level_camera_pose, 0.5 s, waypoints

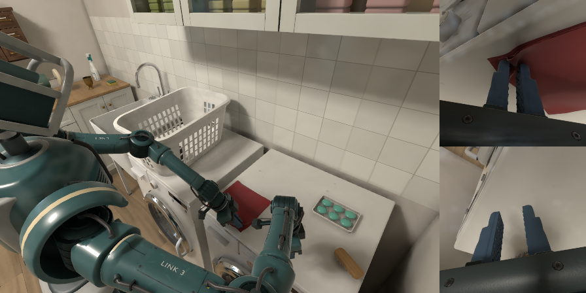R 169 678 368, 16 99 0, -1 0 100, 24. L 19 747 521, 48 88 -2, 3 1 100, 10. Camera 1614, -4 58 81, 100 7 0
R542669342516599500499500600024 L505687380548588498503501600010

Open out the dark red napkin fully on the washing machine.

R542670342 L505687381548588498503501600005
